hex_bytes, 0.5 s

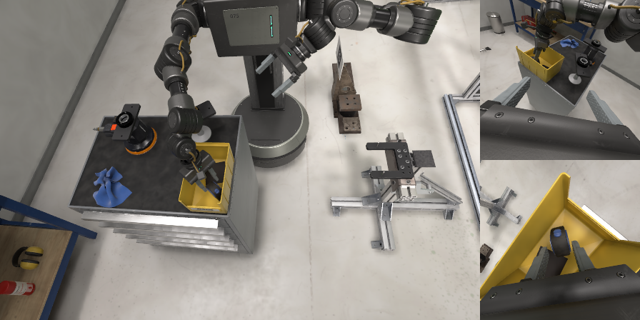R -247 893 397, 21 96 -21, -71 0 -70, 46. L -13 693 660, -79 50 -35, -40 0 92, 110. Camera 1772, -13 87 47, 99 15 0

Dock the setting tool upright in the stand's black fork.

8AC7FC492800800800954800800800800800800000
